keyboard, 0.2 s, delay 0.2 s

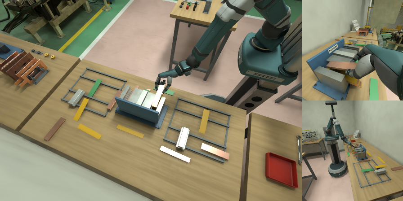R 48 694 469, -31 73 -61, -93 -9 36, 13, tips 15 27 124, 15 66 125, 7 45 63. Base. Camera 842, -1 87 50, 100 1 0

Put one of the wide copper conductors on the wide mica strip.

> f15 k1 e1 j1 x13
